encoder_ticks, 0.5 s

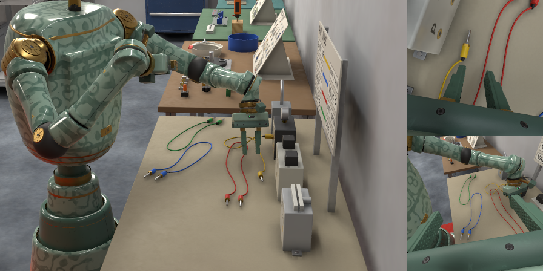R joints 59 36 -18 106 -100 111 -80, 430 -128 390, -14 90 -40, 97 21 13, 110. L joints 61 28 -53 76 92 -92 4, 592 154 76, 19 -32 -93, -85 -53 1, 31. Torso joints 341. Base. Camera 1245 -1532 851, -41 83 -37, 90 44 0
2718,2455,1841,3250,914,3306,1140,110,2737,2371,1440,2918,3090,1003,2099,31,341,0,0,2048

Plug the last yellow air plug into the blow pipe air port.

2717,2455,1842,3250,914,3306,1139,110,2736,2347,1438,2889,3081,1016,2059,31,341,0,0,2048
